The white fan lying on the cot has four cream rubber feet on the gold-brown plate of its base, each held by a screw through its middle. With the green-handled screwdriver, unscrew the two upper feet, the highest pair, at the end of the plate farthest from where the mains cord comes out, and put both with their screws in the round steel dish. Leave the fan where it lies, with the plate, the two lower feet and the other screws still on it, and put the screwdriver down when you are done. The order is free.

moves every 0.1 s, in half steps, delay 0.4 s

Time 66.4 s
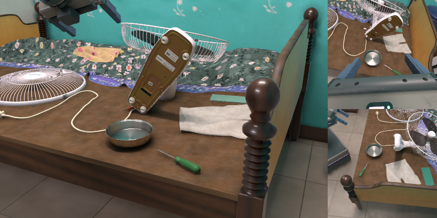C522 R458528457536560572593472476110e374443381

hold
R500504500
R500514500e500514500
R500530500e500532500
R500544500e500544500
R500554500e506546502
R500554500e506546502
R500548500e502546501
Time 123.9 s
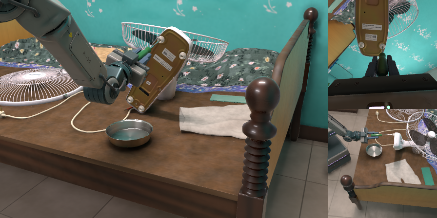C522 R484556503542486589413467536023e429501400

R502500504446516389500
R501500506444516388500
R501500506444514388500
R501500506444516388500
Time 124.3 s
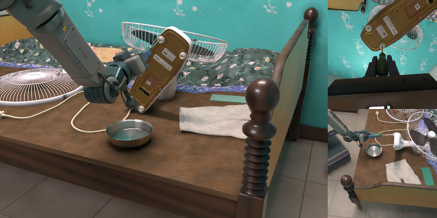C522 R485556503543486589425550544023e423498407

R501500506444516388500
R501500506444516388500
R499502504444514388500
R499502507444514388500
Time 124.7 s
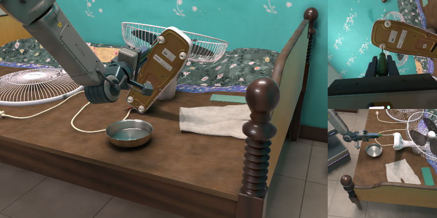C522 R485555502543485589490597521023e417498414

R499502507446514389500
R499500507447516387500
R499500504457512411500
R499500504475506451500
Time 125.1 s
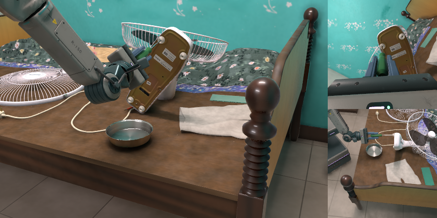C522 R486555502543485589562577483023e412497420

hold
hold
hold
R502500501
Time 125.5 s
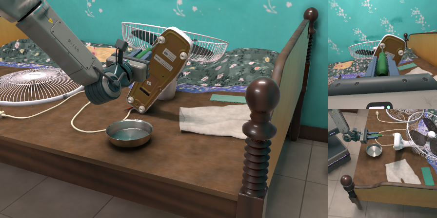C522 R486555502542486589591508458023e407499427

R503500497
R503500493
R502500491
R499500489
R496502489503500505500
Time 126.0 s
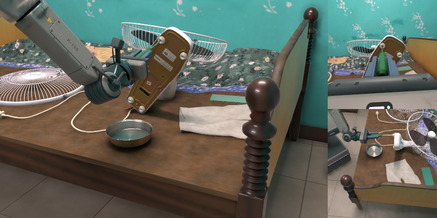C522 R486555502542486590590501457023e406499427

R494502488519494544500
R494502488539488586500
R496498489548484609500
R498500496550484613500
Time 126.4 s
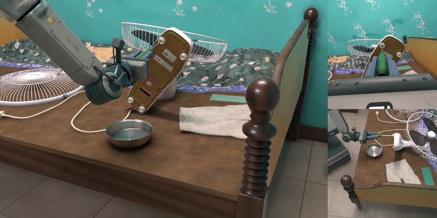C522 R486555500542487590591501458023e407498426

R500500500550484613500
R500502500552484614500
R500500500552482614500
R500500500552482614500
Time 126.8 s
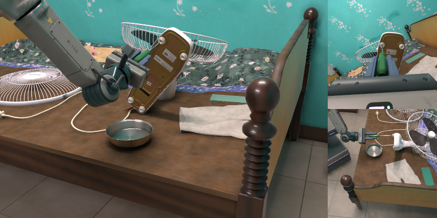C522 R484556498542487590581551470023e409497421

R499500502550484613500
R497502500550484613500
R497500500551484611500
R497500500553482613500
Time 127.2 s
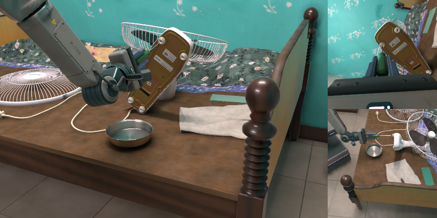C522 R484556498542487590519598505023e415496415

R496500502552482614500
R497500500552482614500
R497498500550482613500
R498500499550482613500
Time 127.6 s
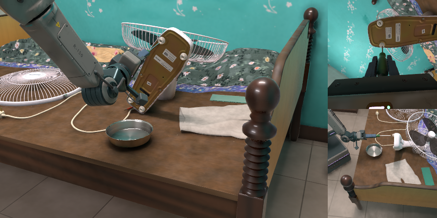C522 R484556499542487590444574537023e419496408

R497498500552484614500
R499498502552484614500
R499498502553482613500
R500496500553482613500
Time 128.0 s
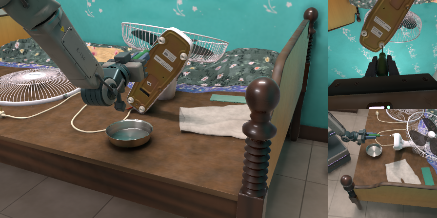C522 R483556499542487590409497542023e425498402

R498498499553482613500
R498496499553482613500
R501498498551482611500
R501496498551482611500
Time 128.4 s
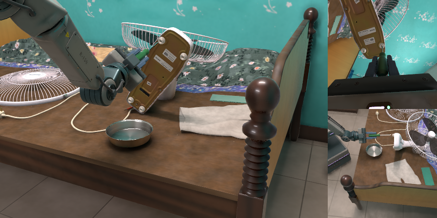C522 R483556499542487590440422516023e431500394

R500498500553482613500
R500498500553484613500
R501500498553484613500
R500500497551482611500
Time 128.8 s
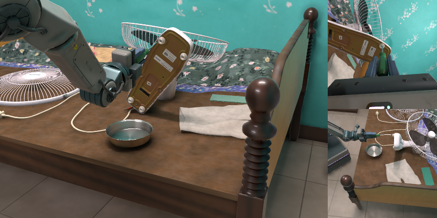C522 R482556499542487590515403479023e439507383

R503502497553482613500e546602447
R501500498553482613500
R502500501554484611500
R502502501551484606500
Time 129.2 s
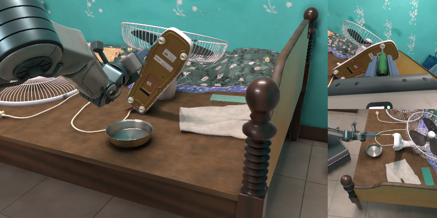C522 R482556500542487590578455457023e449520371

R502502501538488583500e521610484
R502502501526492554500e513594493
R500500503513496526500
hold
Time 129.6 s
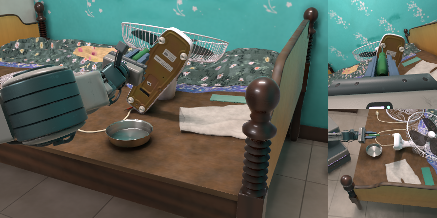C522 R482556500542487590585540466023e457542362

R500498500
hold
hold
R502502504500500500500e502514504
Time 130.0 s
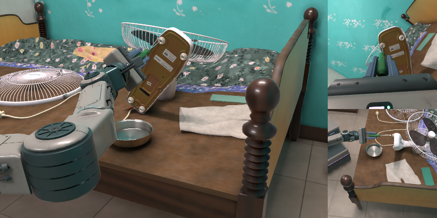C522 R483556500542487590561578483023e460561360

R502502507e503524505
R504502508e502520510
R504498508e502516507
R504500508e502520507
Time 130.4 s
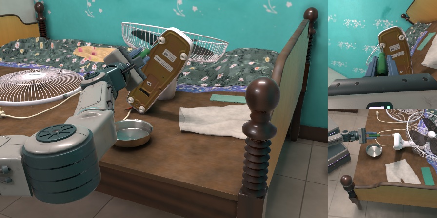C522 R483556500542487590561578483023e460561360

R504496508e505516509
R504500508498500496500e504514511
R504498508494502488500e501502511
R502498507486506470500
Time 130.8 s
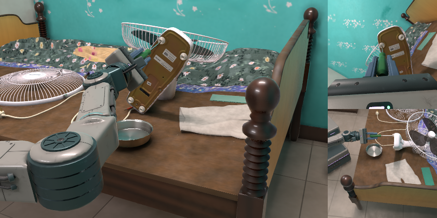C522 R483556502542487590561578483023e461565361

R499498507476508450500
R498496506464510424500
R496496505453514402500
R493494505447516390500
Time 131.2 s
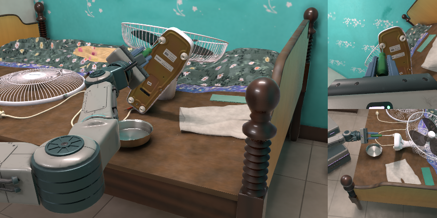C522 R484556503542486590565574481023e461567363

R493494505444516388500e470372530
R496494505446514386500e463374537
R496496505447514387500
R496496505447514387500
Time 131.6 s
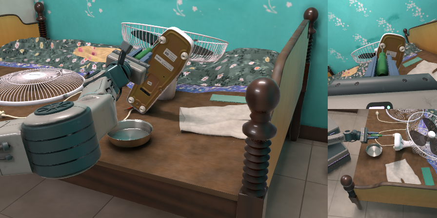C522 R484556503543487589589522460023e460553364

R496498505447514387500e446400560
R496498505446514386500
R496498505446514386500
R496498505446514386500
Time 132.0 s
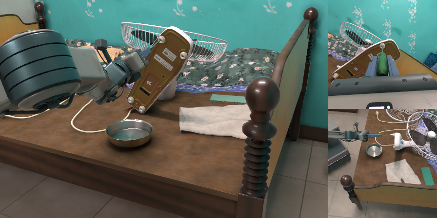C522 R484556503543487589569441458023e453529371

R498500506447514387500
R498500506447514387500
R498500506444516388500
R499500507444516388500
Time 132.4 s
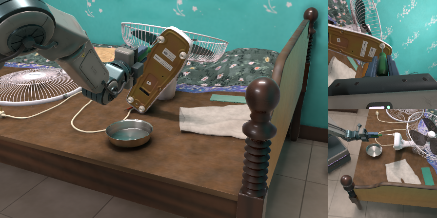C522 R484556503543487589500401485023e443511383

R501502506444516388500
R502502504446514386500
R500502503446516386500
R501500506447516387500
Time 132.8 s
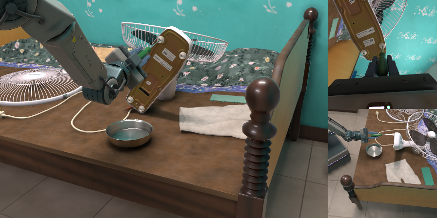C522 R484555503543486589431431522023e434503393

R501500506446516389500
R502500504444516388500
R502500504444516388500
R501500506444516388500
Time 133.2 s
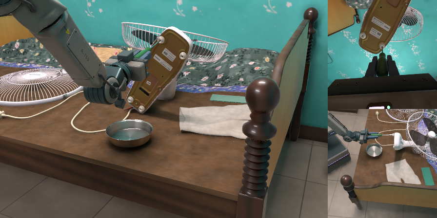C522 R484556502543485589413520545022e426499404

R501500506446516389500
R501500506444514388500
R501500506444514388500
R501500506444514388500
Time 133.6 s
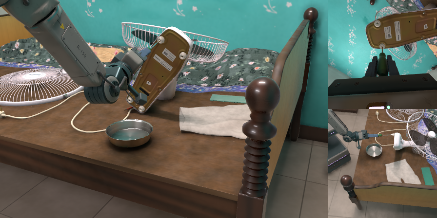C522 R485555502543485589453581536022e421498410

R501500506446516389500
R501500506444516388500
R499500507446516386500
R498500506446514386500
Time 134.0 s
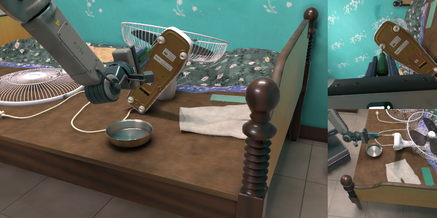C522 R485555502542485589528596502022e416497416

R498500506449514394500
R498500506466510431500
hold
R501500506495498493500
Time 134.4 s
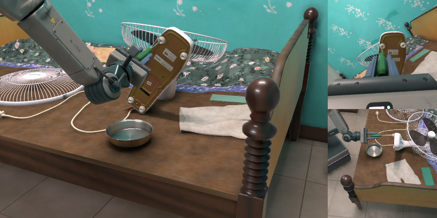C522 R486555502542485589584543467023e410497423

R501500506
hold
hold
hold
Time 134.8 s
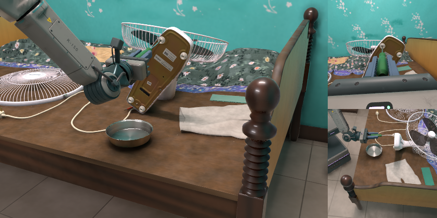C522 R486555502543486589590501457022e407498427

R500502503
R502502501
R504502498
R506500499
R504500498
R503500500
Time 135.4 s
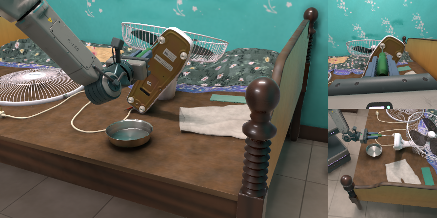C522 R486555501542486590590500457022e407498427

hold
hold
R500500500
R498498499
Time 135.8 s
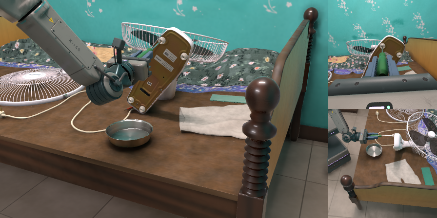C522 R486555501542486590591500458022e407499427

hold
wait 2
R500498497
R498500496
R499500494
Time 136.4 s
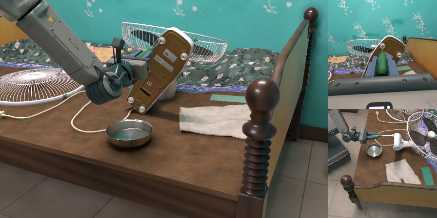C522 R486555501542487590591500458022e407498427

R498500496
hold
hold
hold
R496500492
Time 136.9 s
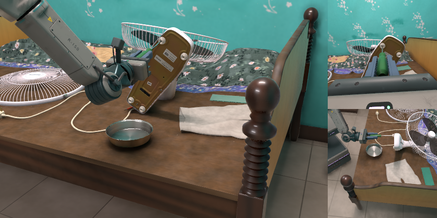C522 R486555500542487590591500458022e407498426

R494502485504498508500
R495504478519494544500
R498506477538488583500
R501504486548486606500
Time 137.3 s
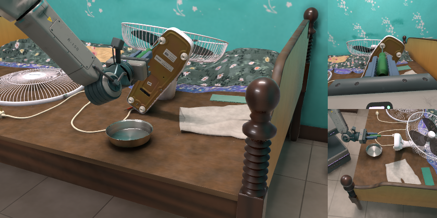C522 R486555500542487590591500458022e407498426

R505506494550484610500
R507506498550484610500
R508508496550484610500
R511510496550484610500
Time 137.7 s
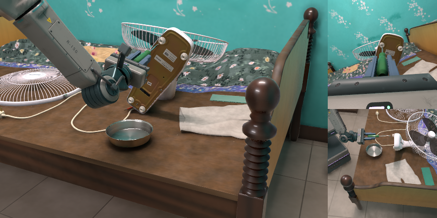C522 R485556496542486590585540467022e409496422

R513512497550484610500
R513512497550482610500
R511510496550482610500
R514510496550484610500
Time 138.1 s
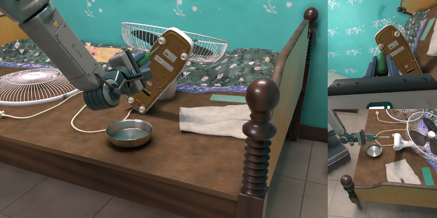C522 R486557495542486590532595499022e415496416

R513512497550484610500
R514514496550484610500
R514512496550482610500
R513512497550482610500
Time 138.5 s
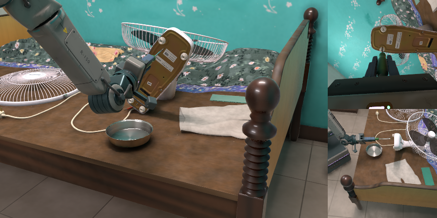C522 R488560495542487590457584533022e422498410

R514512496551482611500
R514512496551482611500
R514510496550484610500
R514508496550484610500
